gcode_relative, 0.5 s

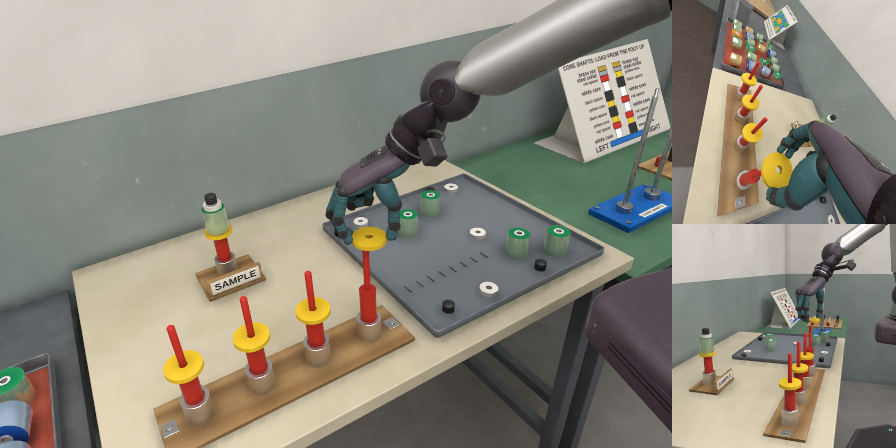R 293 451 218, 1 1 -100, 30 95 1, 48, tips 14 9 125, 24 72 126, 6 73 125, -10 41 60, -22 41 54. Base. Camera -308 597 628, 83 -14 -53, -21 -97 -7

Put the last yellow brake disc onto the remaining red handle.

G91 G1 X2.6 Y5.4 Z-15.0 A-1.8 B0.0 C0.0 S33.3
M100 (thumb) 1.8 0.2 -1.0
